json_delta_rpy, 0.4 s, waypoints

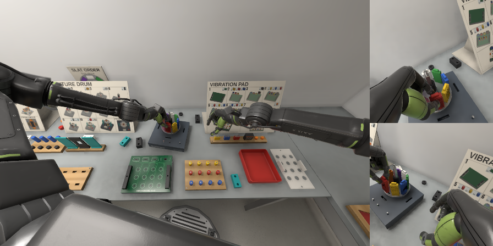R 480 -7 164, -17 38 -91, 91 42 0, 28, tips 15 17 124, 15 77 125, 6 43 74, -10 40 66, -21 39 59. L 477 213 134, 5 -39 -92, -100 -8 -1, 1, tips 16 -34 124, 16 -55 126, 6 -45 63, -10 -43 56, -22 -41 51. Base. Camera 99 20 610, 64 16 -75, 25 -97 0

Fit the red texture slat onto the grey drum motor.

{"right": {"position": {"x": 0.1, "y": 0.4, "z": -0.3}, "thumb": {"thumb_x": -0.1, "thumb_y": 0.1, "thumb_z": 0.0}, "index": {"index_x": 0.2, "index_y": -0.2, "index_z": -0.7}, "middle": {"middle_x": -0.1, "middle_y": 0.2, "middle_z": -0.2}, "ring": {"ring_x": -0.1, "ring_y": -0.1, "ring_z": 0.2}, "little": {"little_x": 0.3, "little_y": 0.0, "little_z": 0.0}}, "left": {"position": {"x": 3.8, "y": 0.9, "z": -6.2}, "rotation": {"roll": -1.5, "pitch": -3.6, "yaw": -0.8}, "grip": 0.00, "thumb": {"thumb_x": 1.6, "thumb_y": -13.1, "thumb_z": -4.0}, "index": {"index_x": 2.1, "index_y": 12.2, "index_z": -4.3}, "middle": {"middle_x": -0.1, "middle_y": 0.3, "middle_z": 0.6}, "ring": {"ring_x": -0.1, "ring_y": -0.3, "ring_z": -0.2}, "little": {"little_x": 0.4, "little_y": 0.0, "little_z": 0.0}}}
